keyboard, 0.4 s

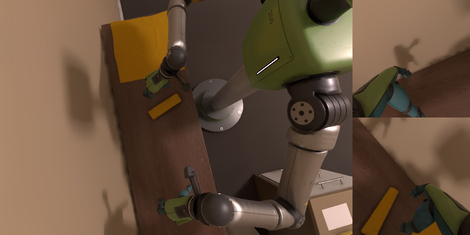R -87 741 194, 0 100 0, -87 0 -50, 77, tips 15 1 125, 24 91 125, 6 95 125, -10 40 66, -21 39 60. L -7 611 -214, 0 100 0, 89 0 46, 96, tips 15 12 123, 23 -106 124, 6 -106 125, -10 -40 66, -21 -39 60. Camera 885, -1 100 10, 100 1 0

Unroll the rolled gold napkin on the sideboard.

R> d47 f51 s10 q3 x33 thumb 0 13 0 index 0 -16 0 middle 0 -15 0
